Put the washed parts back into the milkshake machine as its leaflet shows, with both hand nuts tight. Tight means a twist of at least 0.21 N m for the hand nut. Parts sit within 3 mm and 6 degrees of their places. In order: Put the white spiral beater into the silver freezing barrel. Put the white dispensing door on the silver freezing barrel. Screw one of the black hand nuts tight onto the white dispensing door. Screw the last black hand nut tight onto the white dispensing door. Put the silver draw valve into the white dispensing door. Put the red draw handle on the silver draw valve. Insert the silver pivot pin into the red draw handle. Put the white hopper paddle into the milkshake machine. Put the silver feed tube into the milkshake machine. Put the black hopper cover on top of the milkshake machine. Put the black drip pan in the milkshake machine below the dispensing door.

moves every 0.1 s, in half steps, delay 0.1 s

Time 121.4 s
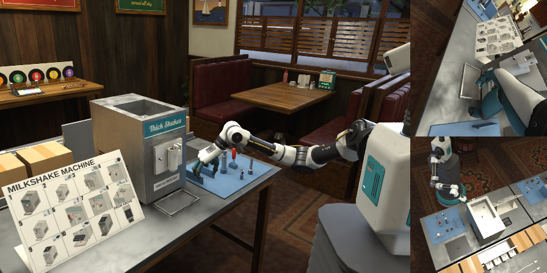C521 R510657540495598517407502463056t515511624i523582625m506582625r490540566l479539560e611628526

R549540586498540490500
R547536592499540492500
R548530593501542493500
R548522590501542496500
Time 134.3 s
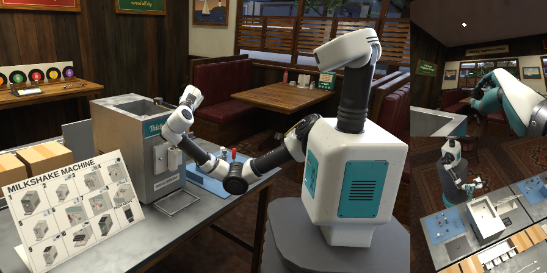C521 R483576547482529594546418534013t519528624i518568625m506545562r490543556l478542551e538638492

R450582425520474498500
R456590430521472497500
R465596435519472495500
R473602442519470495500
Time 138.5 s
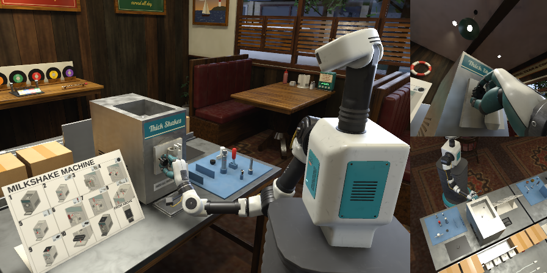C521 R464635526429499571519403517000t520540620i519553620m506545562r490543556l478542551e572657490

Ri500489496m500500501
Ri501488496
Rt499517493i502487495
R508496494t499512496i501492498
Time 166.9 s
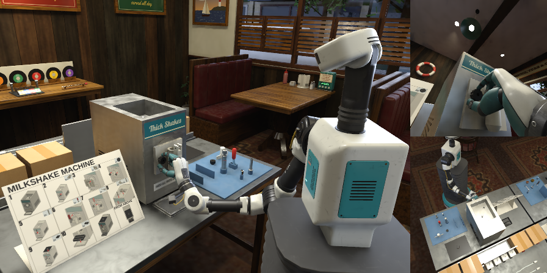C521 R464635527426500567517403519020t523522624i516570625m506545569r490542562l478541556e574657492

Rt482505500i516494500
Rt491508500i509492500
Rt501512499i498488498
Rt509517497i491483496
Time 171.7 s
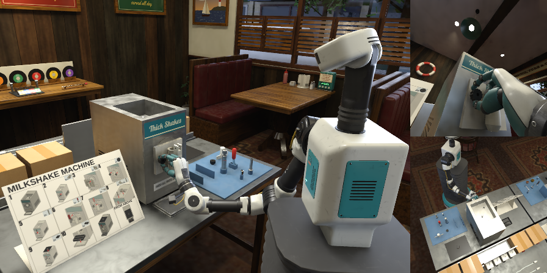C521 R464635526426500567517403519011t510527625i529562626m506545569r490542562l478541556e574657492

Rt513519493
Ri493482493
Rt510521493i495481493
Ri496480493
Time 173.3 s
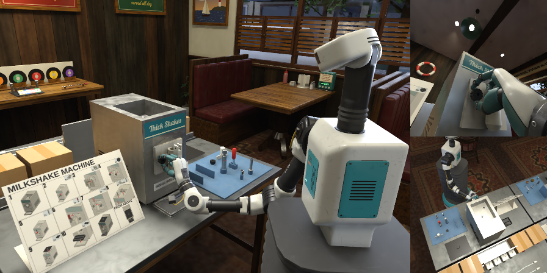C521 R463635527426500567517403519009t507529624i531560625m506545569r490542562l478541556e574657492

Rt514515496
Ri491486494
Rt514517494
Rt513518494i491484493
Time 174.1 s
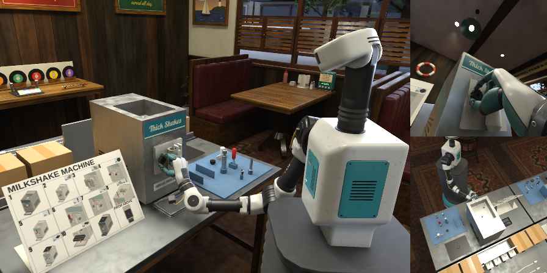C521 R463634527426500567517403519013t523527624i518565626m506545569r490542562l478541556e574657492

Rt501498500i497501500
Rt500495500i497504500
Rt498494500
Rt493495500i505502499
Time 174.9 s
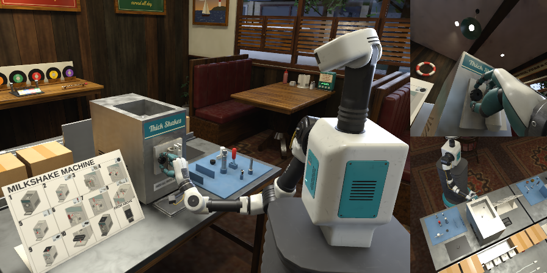C521 R463635527426500567517403519017t509524624i530568626m506545569r490542562l478541556e574657492

Rt505515498i495486497
Rt511518497i491482495
Rt514515498
Rt514514497i492486495
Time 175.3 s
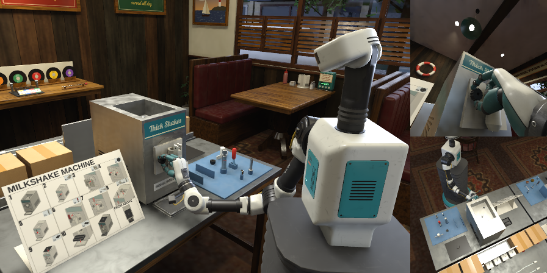C521 R463635527426500567517403519008t507529624i532560625m506545569r490542562l478541556e574657492

Rt514515496i491486494
Rt513516495i490486494
Rt513517494i490485493
Rt513519493
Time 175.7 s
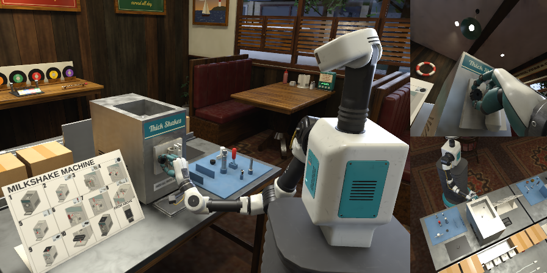C521 R464635527426500567517403519012t512527625i527563626m506545569r490542562l478541556e574657492

Ri493482493
Rt509521493
Rt507521494
Rt503500500i497499500
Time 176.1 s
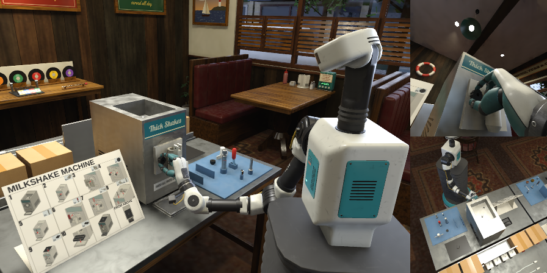C521 R463634527426500567517403519014t522527624i517566626m506545569r490542562l478541556e574657492

Rt502497500i498502500
Rt501495500i498503500
Rt497496500i502502500
Rt489497500i509501500
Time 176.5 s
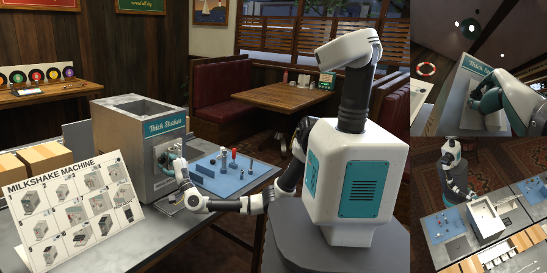C521 R463635527426500567517403519019t525523624i515569626m506545569r490542562l478541556e574657492

Rt483502500i516497500
Rt483505500i516494500
Rt491508499i509492499
Rt502512498i499488497
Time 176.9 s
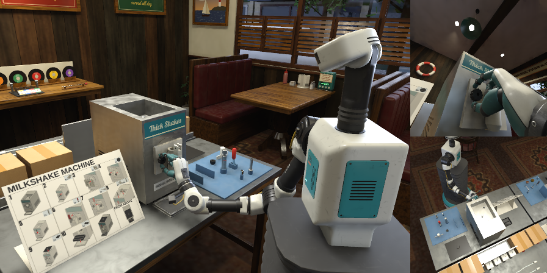C521 R463635527426500567517403519015t506525624i532566626m506545569r490542562l478541556e574657492

Rt509517497i491483495
Rt511519496i491483494
Rt513514497i491486495
Rt514514497
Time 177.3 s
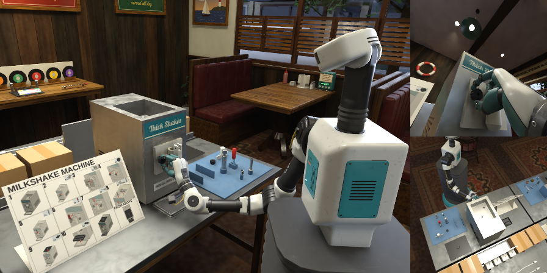C521 R463635527426500567517403519008t507529624i532559625m506545569r490542562l478541556e574657492

Rt514515495i491486494
R501496498t513517495i491485494
Rt512518494i491484493
Rt511519493i492483493
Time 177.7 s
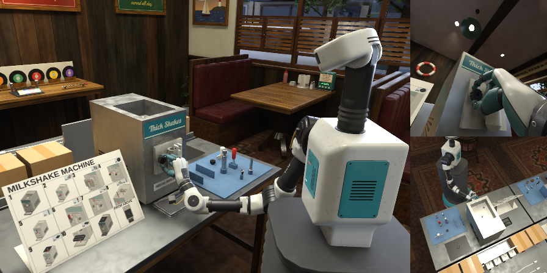C521 R463635527426500567517403519013t514526625i526564626m506545569r490542562l478541556e574657492

Rt509520493i495481493
Rt507520493
hold
Rt501497500i497501500
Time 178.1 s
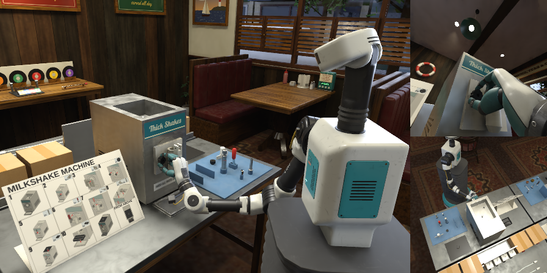C521 R463634527426500567517403519012t525528624i517565626m506545569r490542562l478541556e574657492

R501500498500500500500t500494500i497504500
Rt498494501i499504500
Rt491495500i506502499
Rt484500500i514499499
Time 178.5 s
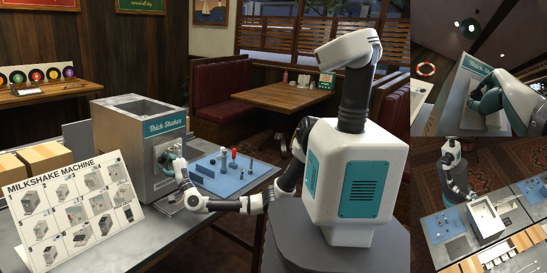C521 R463635527426500567517403519019t525523624i515570626m506545569r490542562l478541556e574657492

Rt482504500i517495500
Rt487506500i512494500
Rt497510499i502490499
Rt507516498i494485497
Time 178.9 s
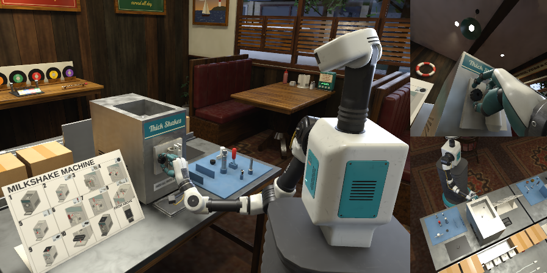C521 R463635527426500567517403519013t505526624i533565625m506545569r490542562l478541556e574657492

Rt511519496i491482494
Rt514515497i492485495
Ri491486495
Rt514515496i491486494
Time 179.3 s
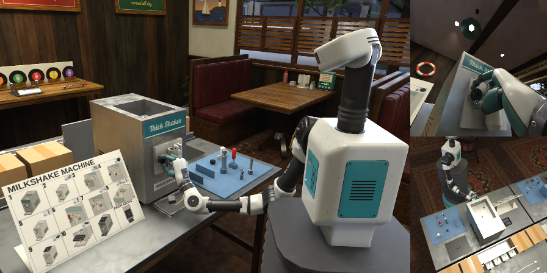C521 R463635527426500567517403519009t508529624i531560625m506545569r490542562l478541556e574657492

Rt514516495i491485494
Rt513518494i491484493
Rt512519493
Rt511520493i493482493
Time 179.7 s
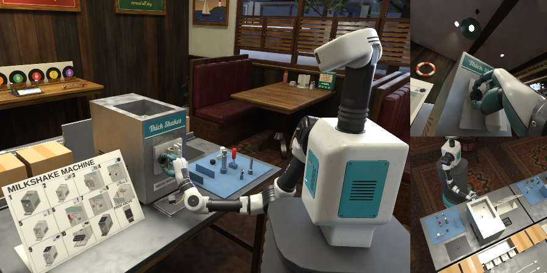C521 R463634527426500567517403519014t516526625i524564626m506545569r490542562l478541556e574657492

Rt509521493
hold
Rt503500500i497500500
Rt502496500i497503500
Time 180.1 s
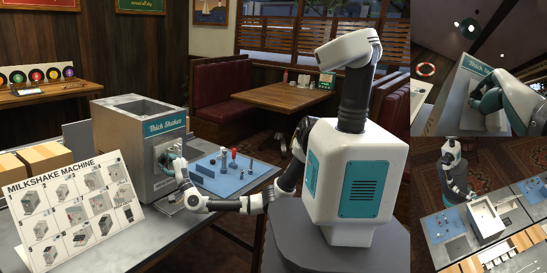C521 R463634527426500567517403519013t524527624i517566626m506545569r490542562l478541556e574657492

Rt501495500i498503500
Rt496496500i504502500
Rt488498500i512500500
Rt482503500i516497500
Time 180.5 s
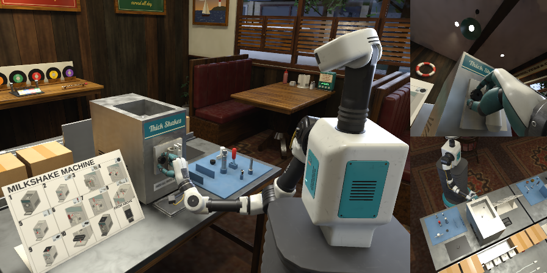C521 R463635527426500567517403519020t523522624i517570626m506545569r490542562l478541556e574657492

Rt484505500i515494500
Rt493508500i506492499
Rt503514498i497487497
Rt510518496i491482494
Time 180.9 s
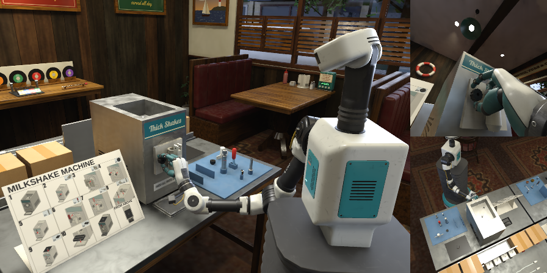C521 R463635527426500567517403519011t506527624i533562625m506545569r490542562l478541556e574657492

Rt513515497i491485495
Rt513514497
Rt513515496i491486494
Rt513516495i492485494
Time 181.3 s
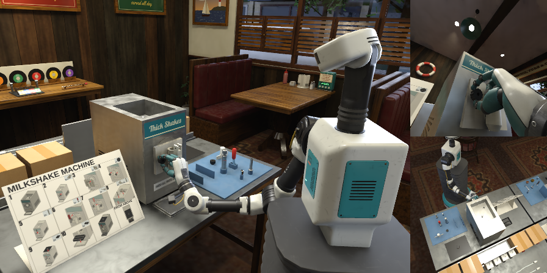C521 R463635527426500567517403519010t510528625i530561625m506545569r490542562l478541556e574657492

Rt512517494i491484493
Rt512518493i491484493
Rt511520493
Rt509521493i495481493
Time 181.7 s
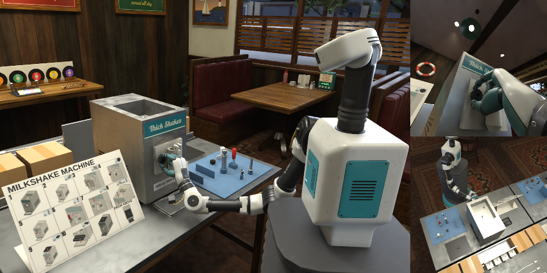C521 R463634527426500567517403519014t518526624i522565626m506545569r490542562l478541556e574657492

hold
Rt502500500i495499500
Rt501497500i498502500
Rt500494500i498503500
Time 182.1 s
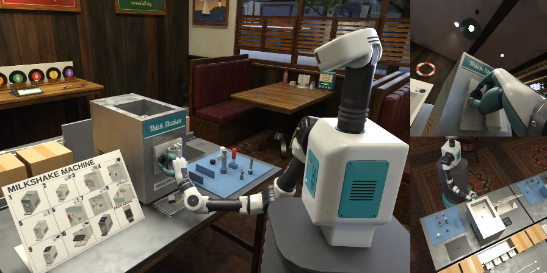C521 R463634527426500567517403519014t525527624i515567626m506545569r490542562l478541556e574657492

Rt497495500i501502499
Rt491497500i508501499
Rt484501500i515498500
Rt482505500i517495500
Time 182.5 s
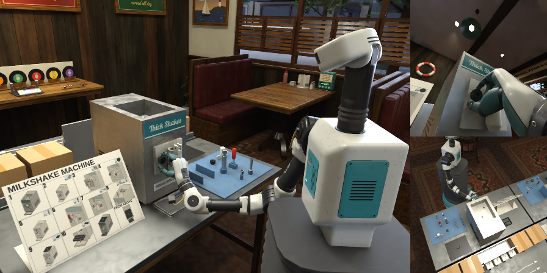C521 R463635527426500567517403519020t519522624i520570625m506545569r490542562l478541556e574657492

Rt489507500i511493500
Rt499511499i500489498
Rt508516498i492484496
Rt511519496i490482494
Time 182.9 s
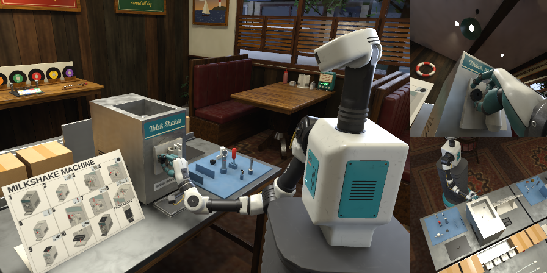C521 R463635527426500567517403519009t506528624i532561625m506545569r490542562l478541556e574657492

Rt514515497i492486495
Ri492486495
Rt514515495i491486494
Rt514517495i491485494
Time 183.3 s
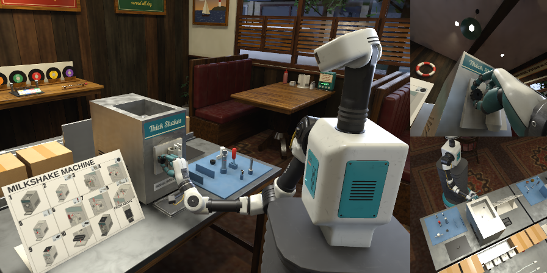C521 R463635527426500567517403519010t509528625i530561625m506545569r490542562l478541556e574657492

Rt513518494i491485494
Rt512520493i492483493
Rt511521493
Ri496480493
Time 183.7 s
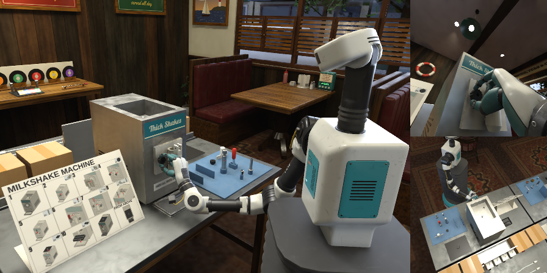C521 R463634527426500567517403519014t519526625i521565626m506545569r490542562l478541556e574657492

hold
Rt502499500i497500500
Rt501495500i499503500
Rt499495500i500503500
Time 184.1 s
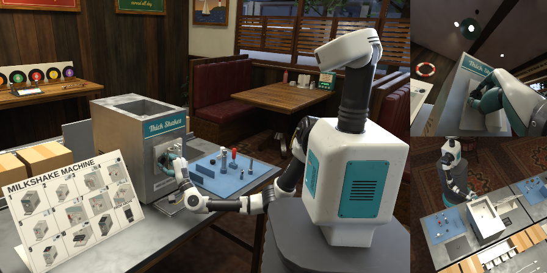C521 R463634527426500567517403519014t525526624i515567626m506545569r490542562l478541556e574657492

Rt494496500i506502500
Rt486499500i513500500
Rt482503500i517496500
Rt485506499i513494499
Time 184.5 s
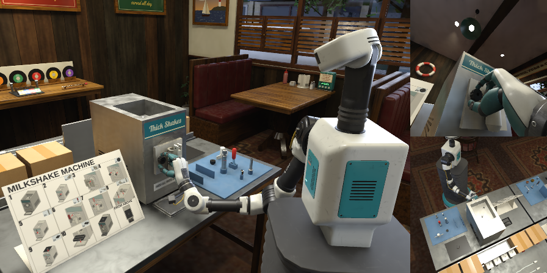C521 R463635527426500567517403519020t515522624i524569626m506545569r490542562l478541556e574657492

Rt495509499i504491498
Rt505514498i495486497
Rt510518497i491482495
Rt514515498
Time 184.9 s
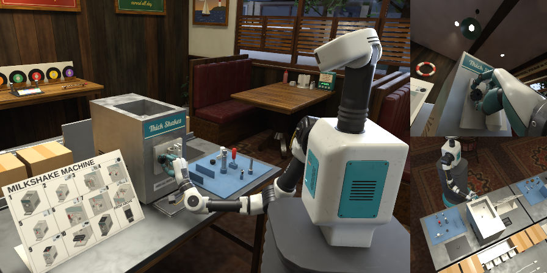C521 R463635527426500567517403519009t507529624i532560625m506545569r490542562l478541556e574657492

Rt513515497i492486495
Rt513515496i491486494
Rt513516495i490486494
Rt513517494i491485493
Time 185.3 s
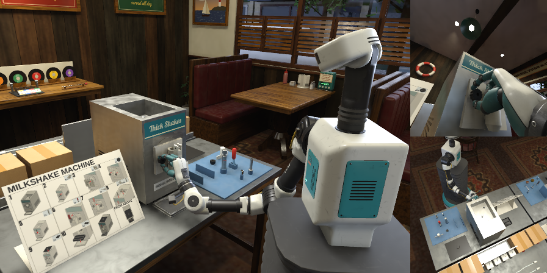C521 R463635527426500567517403519011t511527625i529561625m506545569r490542562l478541556e574657492

Rt513519493i492484493
Ri494482493
Rt509520493i495481493
Rt506520494
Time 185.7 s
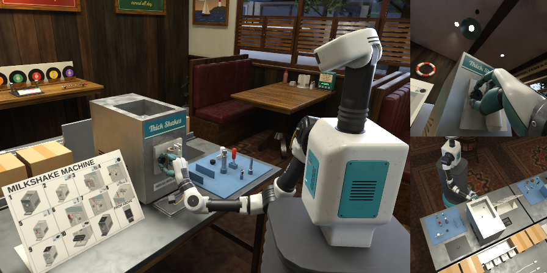C521 R463634527426500567517403519013t522527624i521565626m506545569r490542562l478541556e574657492

Rt502499500i495500500
Rt500496500i497503500
Rt500494500i498504500
Rt496495500i502503500
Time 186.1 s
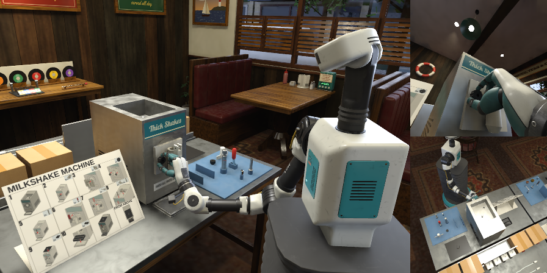C521 R463634527426500567517403519016t526525624i515568626m506545569r490542562l478541556e574657492

Rt489497500i510501500
Rt482502500i515497500
R500496497t482505500i516494499
Rt491508500i509492499
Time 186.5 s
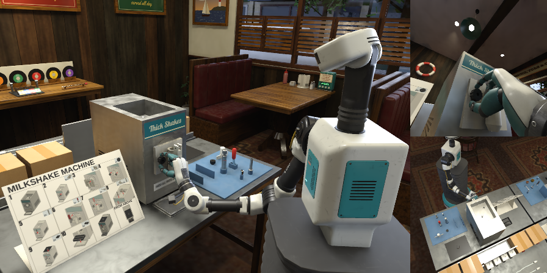C521 R463635527426500567517403519019t511523624i528568626m506545569r490542562l478541556e574657492

Rt502512499i499488498
Rt509517497i491483496
Rt511519496i490483495
Rt514515497i492486495
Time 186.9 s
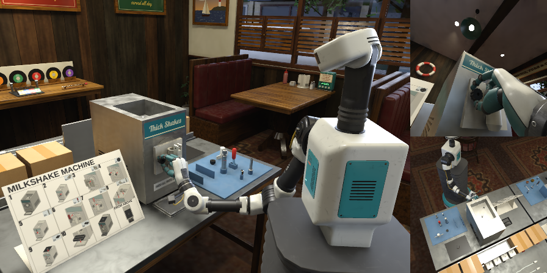C521 R463635527426500567517403519008t506529624i531560625m506545569r490542562l478541556e574657492

Ri492486494
Rt514516496i491486494
Rt514517494i491486493
Rt513518493i491484493
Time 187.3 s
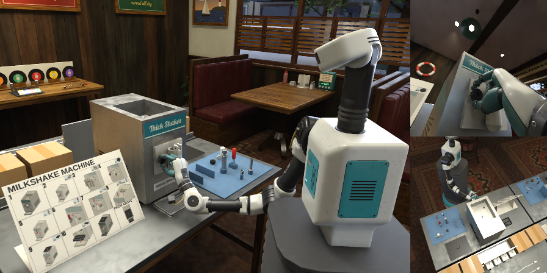C521 R463635527426500567517403519011t511527625i528562626m506545569r490542562l478541556e574657492

Rt512519493i492483493
Rt510520493
Rt508521493i497480493
hold
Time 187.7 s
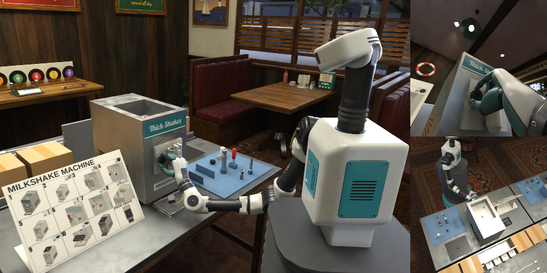C521 R463634527426500567517403519013t522527624i518566626m506545569r490542562l478541556e573657492

Rt502498500i497501500
Rt501495500i498504500
Rt499494500i500503500
Rt492496500i506502500
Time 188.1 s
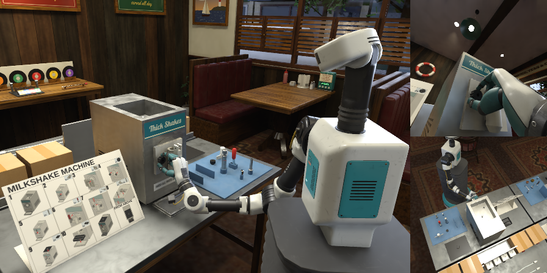C521 R463634527426500567517403519017t525525624i515569626m506545569r490542562l478541556e574657492

Rt485500500i514499500
Rt482504500i517495500
Rt487506500i512493499
Rt497510499i502490498
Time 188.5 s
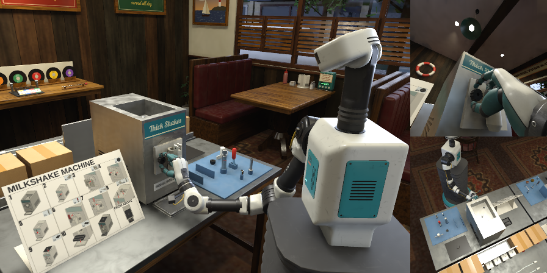C521 R463635527426500567517403519017t508524624i531567626m506545569r490542562l478541556e574657492

Rt507516498i494485496
Rt511519496i491482495
Rt514515497i492486495
Ri491486495
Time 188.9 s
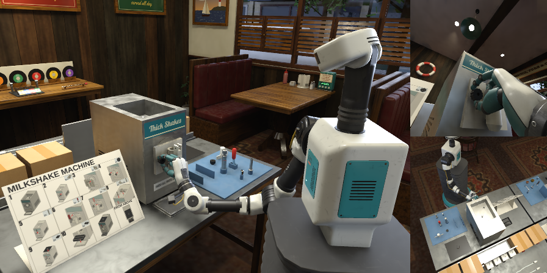C521 R463635527426500567517403519008t507529624i532559625m506545569r490542562l478541556e574657492

Rt513515496
Rt513516495i491486494
Rt513518494i491485493
Rt512519493
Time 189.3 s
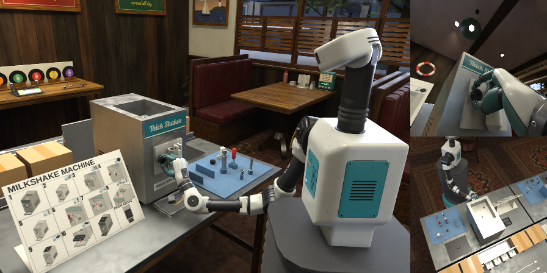C521 R463635527426500567517403519012t513527625i527562626m506545569r490542562l478541556e574657492

Rt510520493i493482493
Rt508520493
hold
Rt502498500i497500500
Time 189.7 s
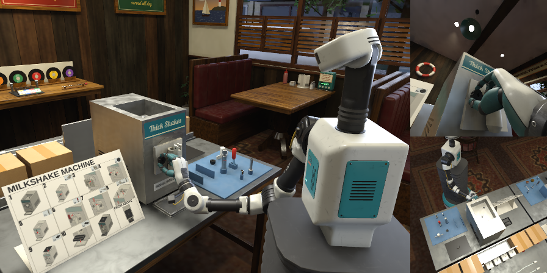C521 R463634527426500567517403519012t524528624i517565625m506545569r490542562l478541556e573657492

Rt500495500i497503500
Rt499494500i498504500
Rt494495500i503503499
Rt487498501i511500500
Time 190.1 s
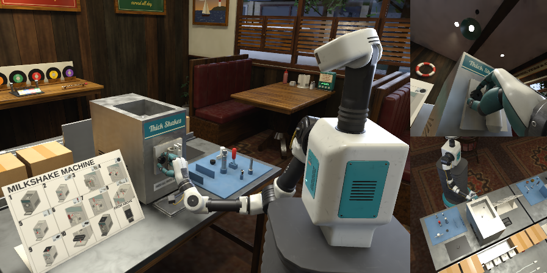C521 R463635527426500567517403519019t525523624i515570626m506545569r490542562l478541556e574657492

Rt482502500i517497500
Rt484505500i516494500
Rt493508499i507492499
Rt504514499i497486498
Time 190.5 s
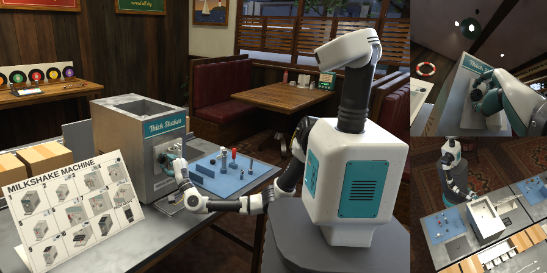C521 R463635527426500567517403519015t506525624i533566625m506545569r490542562l478541556e574657492

Rt510518497i490482495
Rt514515497i491485495
hold
Rt514515496i492486494
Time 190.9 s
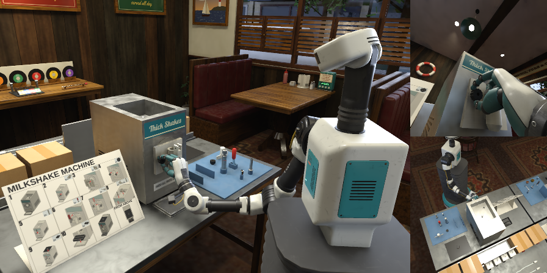C521 R463635527426500567517403519009t508529624i531560625m506545569r490542562l478541556e574657492

Rt513516495i491486494
Rt514517494i491485493
Rt513518494i491484493
Rt512520493
